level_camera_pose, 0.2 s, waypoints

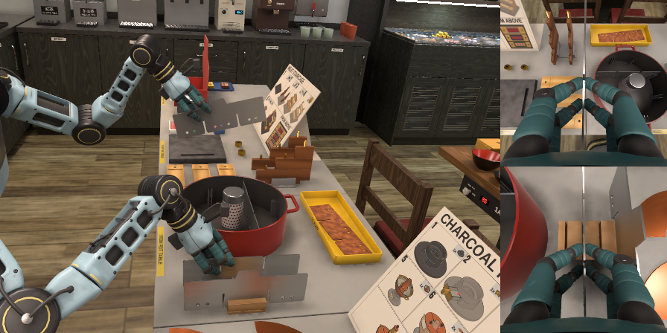R -18 601 749, 57 82 9, 17 0 -99, 0, tips 19 -6 131, 19 8 131, -19 7 131, -19 -6 131. L -106 401 1151, 66 74 11, 16 0 -99, 0, tips 18 6 130, 19 -5 130, -19 -6 130, -19 6 130. Base. Camera 668, 3 44 90, 100 -7 0
R495650437557582509517500401000t500500500i500500500m500500500r500500500 L474600538566574511516500401000t500500500i500500500m500500500r500500500 B500500500

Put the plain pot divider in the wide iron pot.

R495646437556582509517499401000t500530478i500459463m500457461r500541462 Lt500476485i500541459m500540462r500460463
